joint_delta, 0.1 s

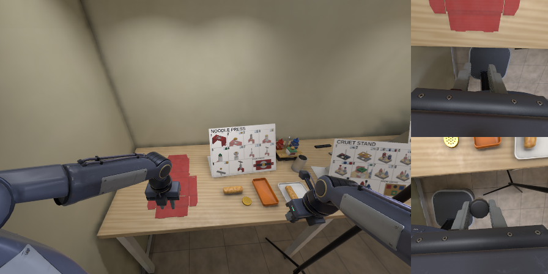R joints 39 -13 20 128 -13 47 -18, 308 -319 207, 20 1 -98, 8 -100 0, 32. L joints -13 15 8 117 -25 58 36, 362 142 191, 0 0 -100, 0 -100 0, 30. Torso joints 594. Base. Camera 60 -1 743, 80 -1 -60, -1 -100 0

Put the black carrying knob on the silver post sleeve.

R500496498502502500497468 L499497500502500500501500 B546504500
